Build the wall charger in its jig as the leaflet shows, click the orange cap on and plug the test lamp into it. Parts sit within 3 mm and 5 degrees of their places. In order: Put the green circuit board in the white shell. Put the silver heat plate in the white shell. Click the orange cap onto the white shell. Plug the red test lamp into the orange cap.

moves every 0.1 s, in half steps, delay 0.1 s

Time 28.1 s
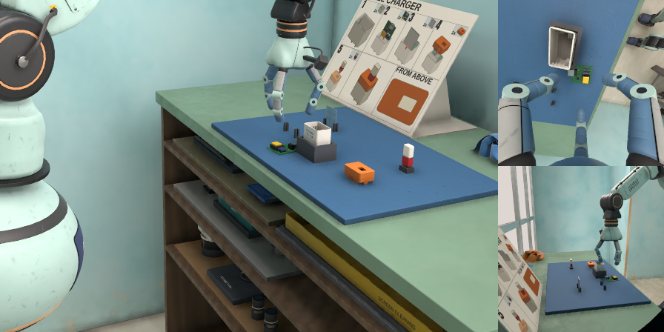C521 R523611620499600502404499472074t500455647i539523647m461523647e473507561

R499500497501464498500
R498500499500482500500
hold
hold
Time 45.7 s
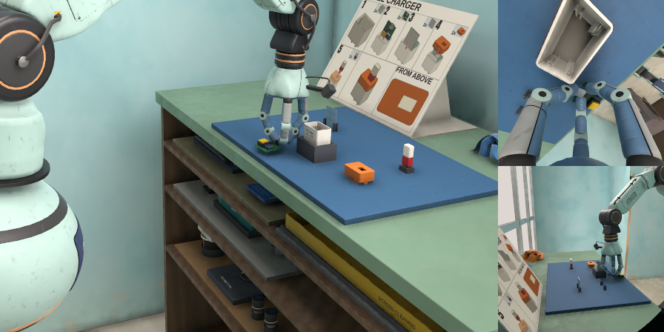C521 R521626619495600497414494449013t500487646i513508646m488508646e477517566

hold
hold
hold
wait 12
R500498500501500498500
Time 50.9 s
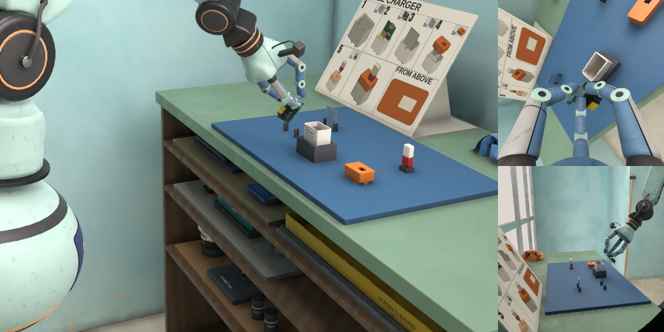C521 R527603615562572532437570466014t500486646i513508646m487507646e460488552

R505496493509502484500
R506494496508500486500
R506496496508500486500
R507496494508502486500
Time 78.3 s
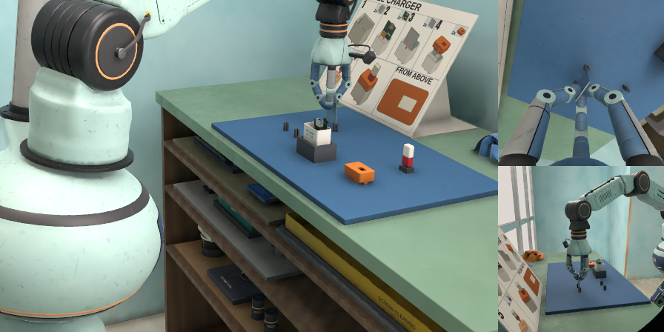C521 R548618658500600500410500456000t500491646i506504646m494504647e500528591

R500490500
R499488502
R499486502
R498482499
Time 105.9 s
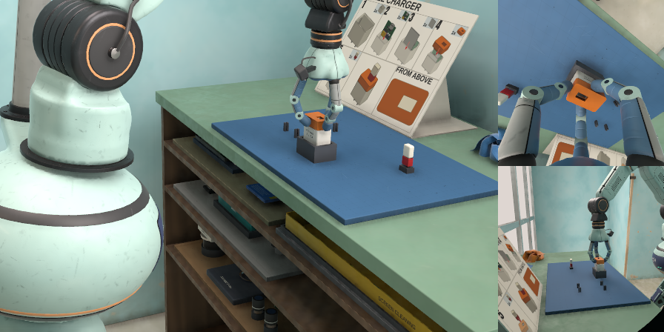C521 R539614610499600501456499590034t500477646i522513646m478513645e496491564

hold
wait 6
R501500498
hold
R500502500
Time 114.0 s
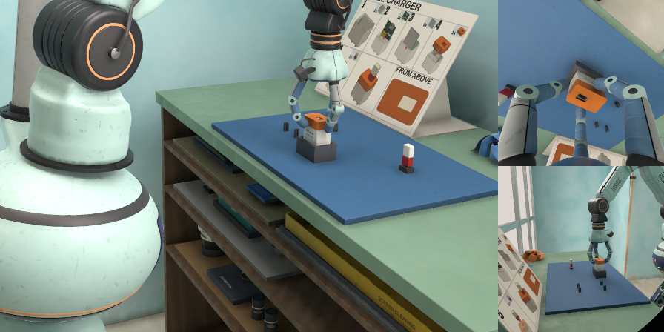C521 R539614610500600500456500590046t500469646i527515646m473515646e496492565

Rt500496500
hold
Ri501501500
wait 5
R500498500
R500494500
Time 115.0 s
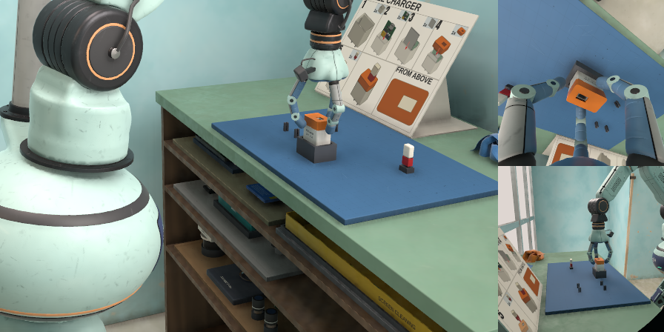C521 R539614610500600500456500590054t500465646i530517646m470517647e496492565

R500490500
R501488498
R503484497
R508482497
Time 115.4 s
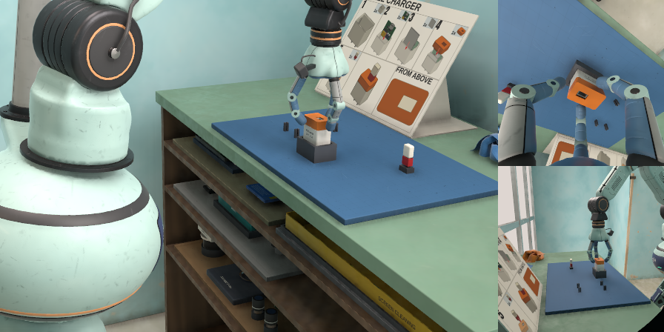C521 R539612610500600500456500590054t500465646i530517646m470517647e495491564

R512480496
R516480493
R521480491
R526482489t500501500i499499500m501500500
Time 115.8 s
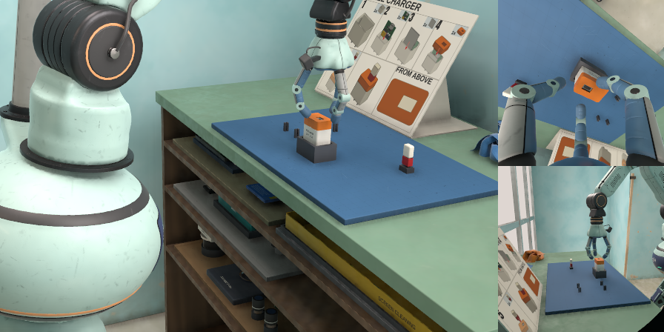C521 R542608609500600500456500590054t500465646i530517646m470517647e495490562

R531484487i499500500m500501500
R536486487m501500500
R539486484500502500500t500504499i495497498m506497498
R545490480t500503500i497498500m502498500
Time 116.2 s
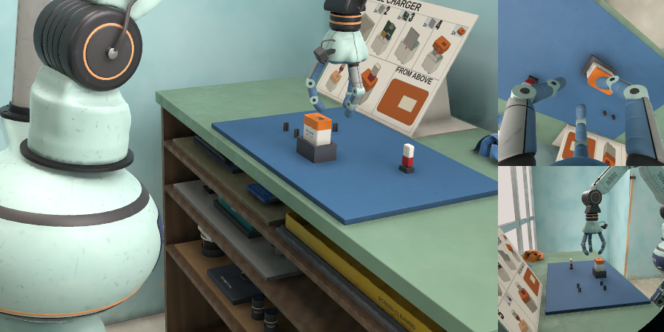C521 R550604606500600500456500590052t500466646i530517646m471517647e497490560

R548496479t500504499i495497499m505497499
R551500480t500502501i499499501m500500501
R551502480t500503499i497498499m504498499
R551506480t500502501i499499501m501500501
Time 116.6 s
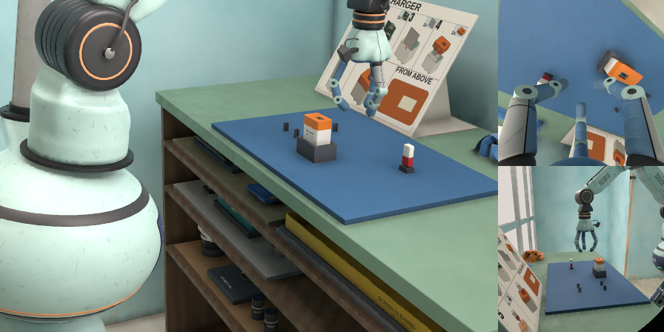C521 R560603601499600500456500590043t500470646i526515646m475515646e503494558

R551510480t500503499i495498499m505497499
R549512481t500502501i499499501m501499501
R544514483t500503499i496498499m504497499
R536516487t500502501i499500501m500500501
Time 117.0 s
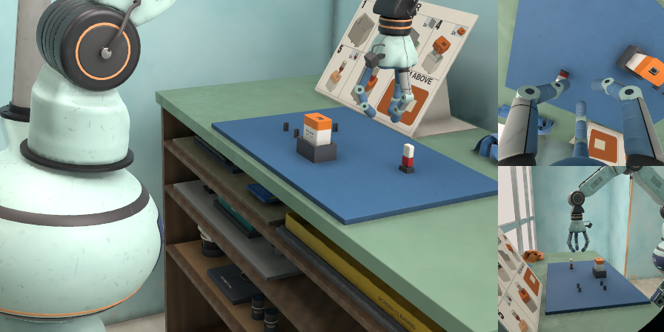C521 R572605597499600500456500590037t500473646i523513646m478513646e509499558

R531518487t500503499i496498499m504498499
R529518488t500502501i499499501m500500501
R524518488t500503499i496497499m504497499
R517520490t500501501i500500501m500500501
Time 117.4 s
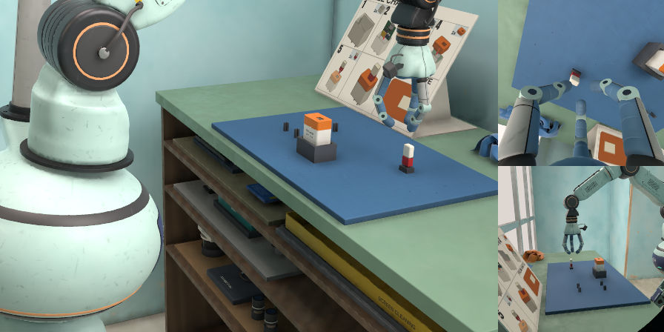C521 R578609594499600500456500590031t500476646i520512646m480512646e513504557

R511520494t500503499i496498498m505497498
R507518499t500499501i501501501m499501501
R504516500t500500501
R503512499t500499501
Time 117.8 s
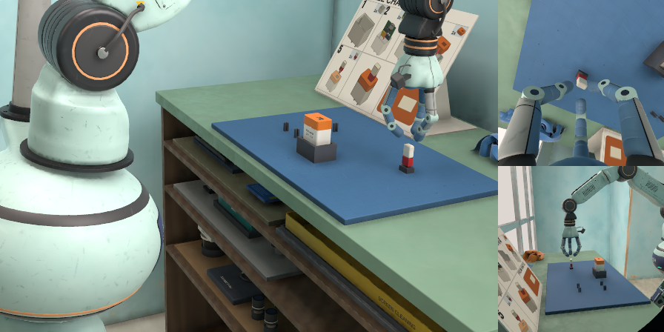C521 R581613593500600500456500590027t500477646i518511646m482510646e515507558

R501508498
R498506499
R498504499
hold
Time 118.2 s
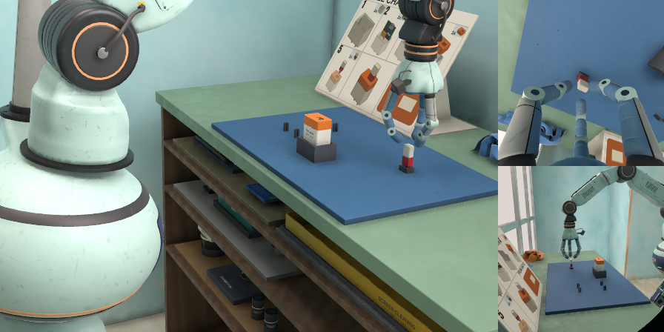C521 R581615593500600500456500590030t500477647i520512647m480511647e515508558

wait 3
R502502501
R502506501
R500512500
R499516502
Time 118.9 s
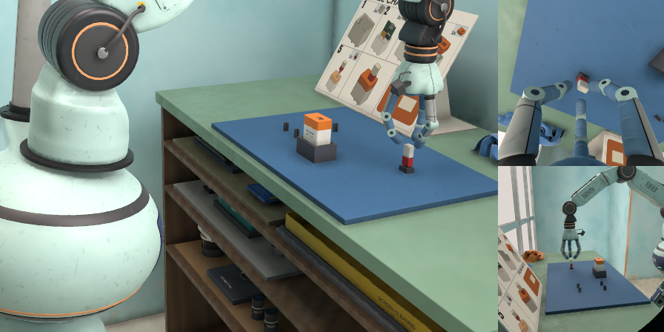C521 R581616593500600500456500590030t500477647i520512647m480511647e516508558

R499518502501502498500
R501520503
R502518501
R502518501
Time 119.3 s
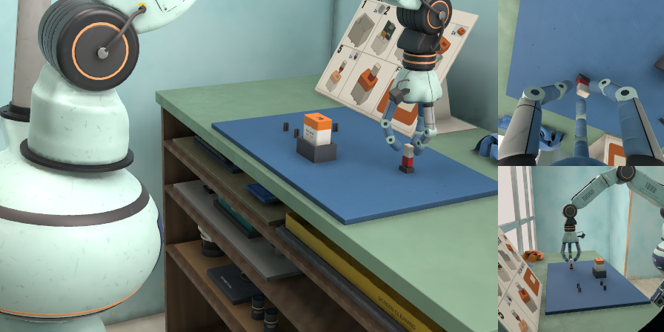C521 R581620593500600500457500590030t500477647i520512647m480512647e517510559

R500514500
R498510499
R498506499
hold
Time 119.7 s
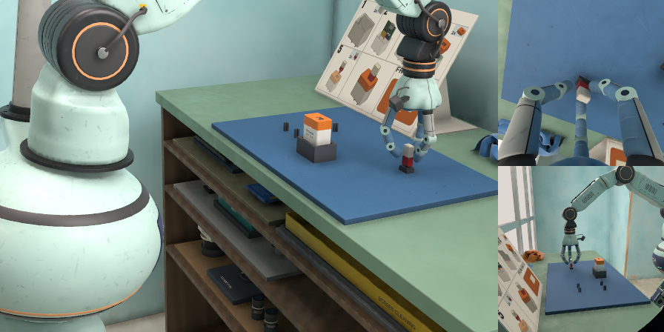C521 R581623593501600500457500590030t500477647i520512647m480512647e518512559

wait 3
Rt500502500i499499500m501499500
R498500499
Rt500503499i497498499m504498499
Rt500507497i491495496m509495496
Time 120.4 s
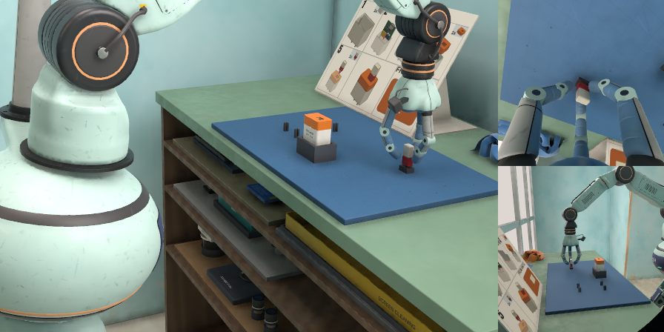C521 R581623593501600500457500590027t500479647i519511647m481511647e517511559

Rt500503499i497498499m503498499
Rt500505498i494497497m506497497
Rt500502502i499500502m501500502
hold
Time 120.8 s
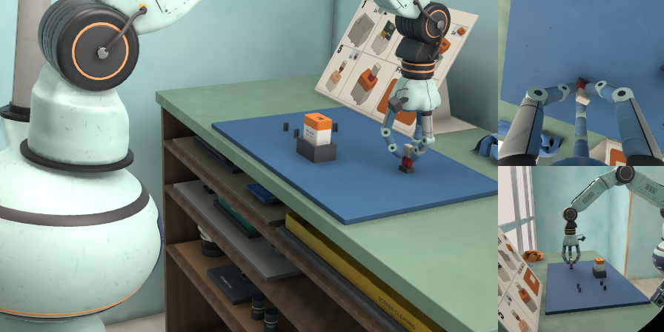C521 R581623593501600500457500590015t500484645i513508645m487507645e517511559

Rt500502502i504502502m496502502
Rt500505500
Rt500506500
Rt500506500
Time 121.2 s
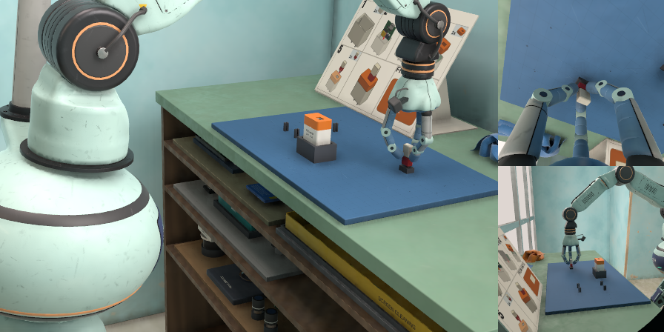C521 R581623593501600500457500590017t500489647i516509646m484509647e517511559

Rt500505500
hold
Rt500505497i494497497m507496497
Rt500509494i488493494m513493494
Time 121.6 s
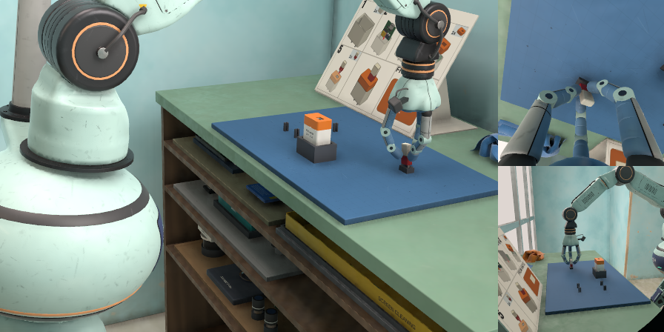C521 R581623593501600500457500590014t500492647i516509646m484509646e517511559

Rt500512492i484491491m516491491
Ri488493493
Rt500511494
Rm512494494
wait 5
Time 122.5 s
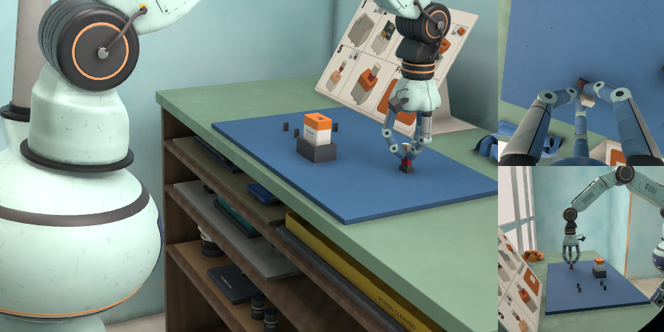C521 R581623593501600500457500590007t500493646i512506645m488506645e517511559

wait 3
Rt500506497i494497498m506497497
Rt500499500i499500500m501500500
Rt500498500i502501500m498501500
R498500499t500498500
hold
R501500498
Rt500499500i501501500m499502500
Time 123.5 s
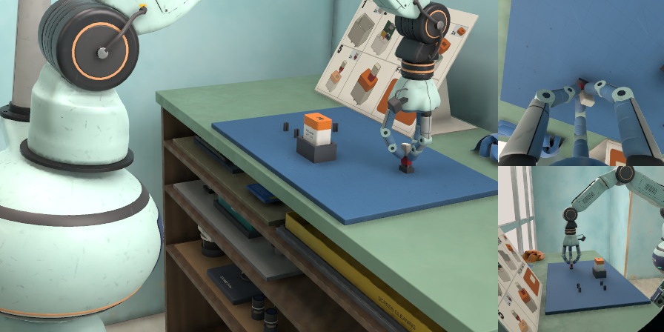C521 R581623593501600500457500590011t500491646i514507644m486507645e517511559

Rm499501500
R502498501t500497500i501501500m499501500
Rt500494500i500501501m500500501
Rt500492500i501501501m499501501
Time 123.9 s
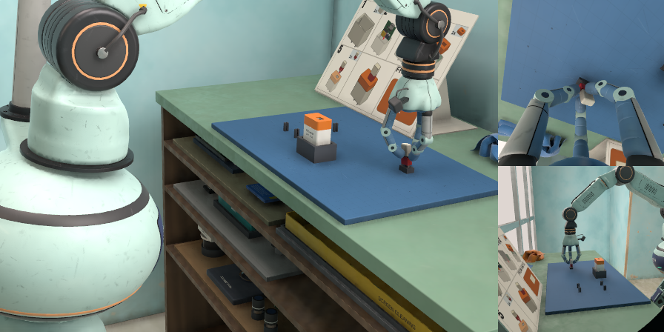C521 R581623593501600500457500590014t500488646i515508644m486508645e517511559

Ri501501502
Rm498501501
Ri501501501
Rm499501501
hold
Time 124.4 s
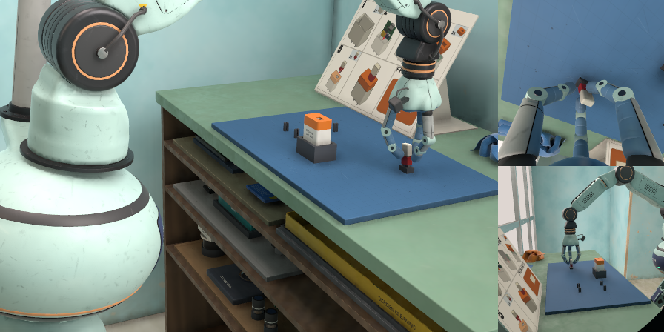C521 R581623593501600500457500590022t500482646i516509646m484510647e517511559

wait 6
R500500500498500499500
R499498502496498498500
R498500504493498497500
R498500506490500494500
R495500507488500493500
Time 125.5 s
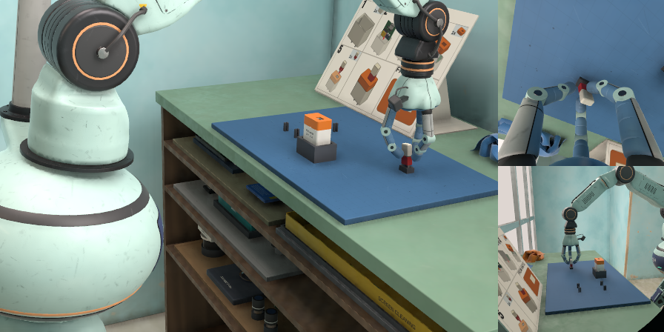C521 R581623593502600496457505590022t500482646i516509646m484510647e517511561

R496498505490500494500
R497498503491500496500
R499498502494500498500
hold
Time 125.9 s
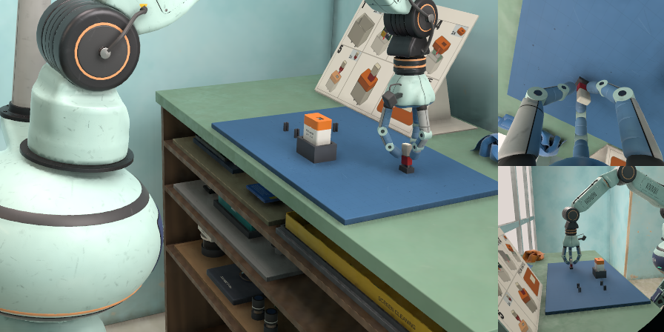C521 R580622594506599489457513589022t500482646i516509646m484510647e515511563

hold
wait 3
Rt500504500i496498500m504497500
hold
Rm505497500
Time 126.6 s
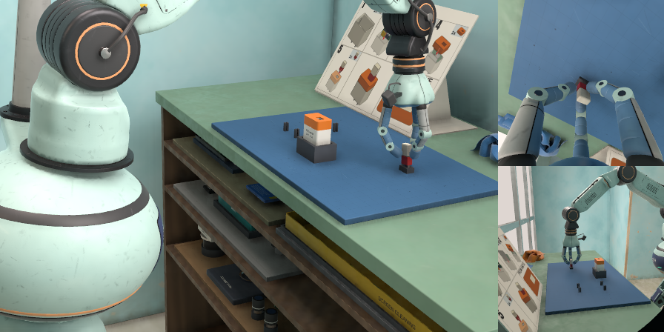C521 R580622594507599488457513589016t500484646i514508646m486508647e515511563

Rt500504500i496498500m504498499
Rt500501500i498499499
Rt500504498i493496496m508496496
Rt500508495i487493492m514493492
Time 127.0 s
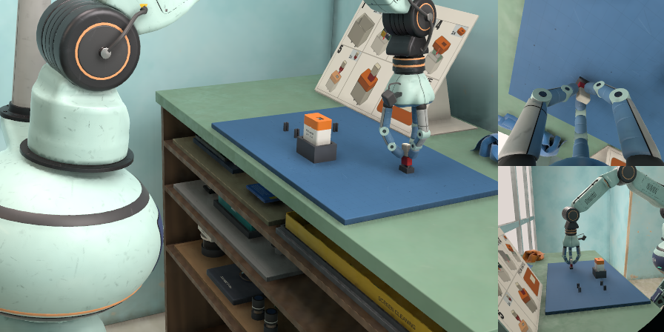C521 R580622594507599489457513589012t500487646i513507646m488506647e515511563

Rt500511494i485492491m516491490
Rm515492491
Rt500509496
hold
hold
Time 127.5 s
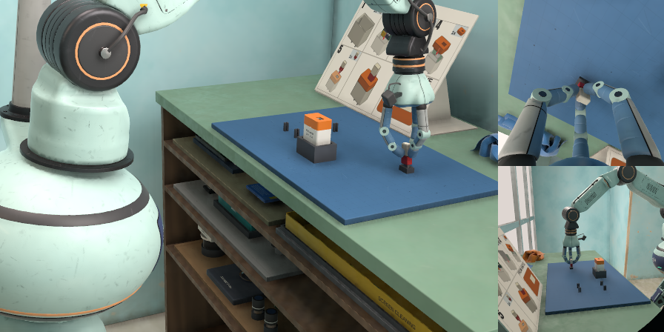C521 R580622594507599489457513589009t500488645i512506645m489505646e515511563

hold
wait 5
R500500500502500501500
R501498498506500502500
R502498496507500505500
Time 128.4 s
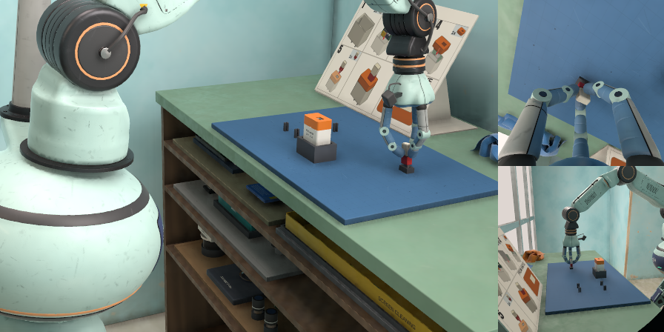C521 R580622594506599490457511589009t500488645i512506645m489505646e515511562

R502498496508500506500
R502498496509500504500
R502498496507500503500
R503498497507500505500
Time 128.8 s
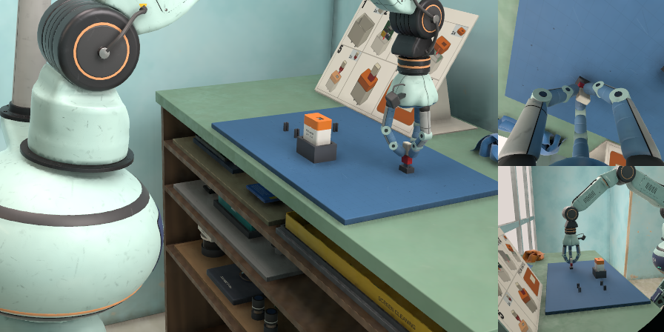C521 R580622593503600496457505590009t500488645i512506645m489505646e516511560

R503498497507500505500
R501494498
R500490500502500501500
R499486502
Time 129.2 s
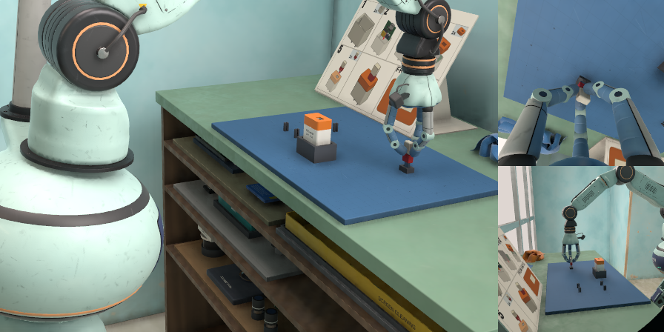C521 R581621593501600500457501590009t500488645i512506645m489505646e517510559

R500482500
R500480500t500509495i486494492m515494491
R500484500
R500492500
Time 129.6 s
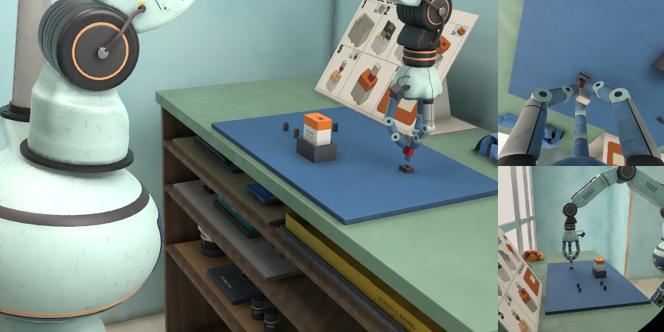C521 R581617593501600500457501590009t500489645i512506645m489506646e516508558

hold
hold
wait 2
R501496498
R499492497
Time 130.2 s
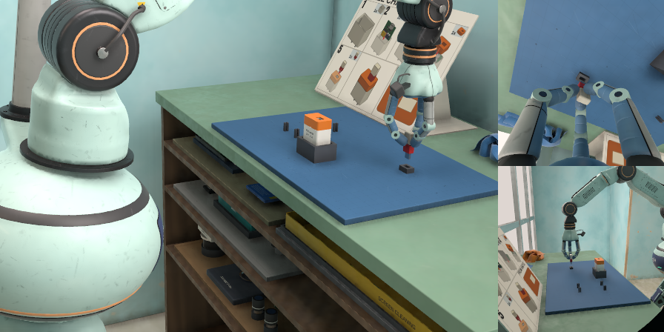C521 R581616593501600500457501590009t500489645i512506645m489506646e516508558

R498488499
R497482501
R495476502
R491474505
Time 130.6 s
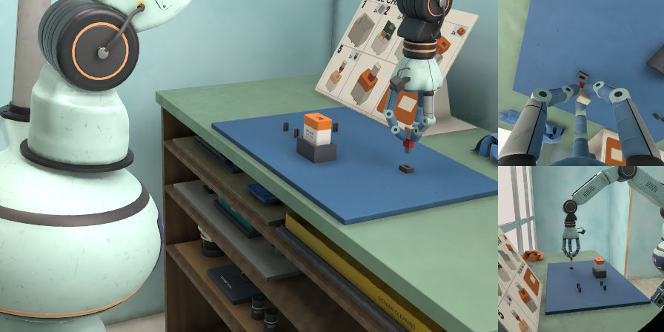C521 R580612593501600500457501590009t500489645i512506645m489506646e514505557

R486470507499500502500
R482468508i485495492m515493491
R477470510
R471472512
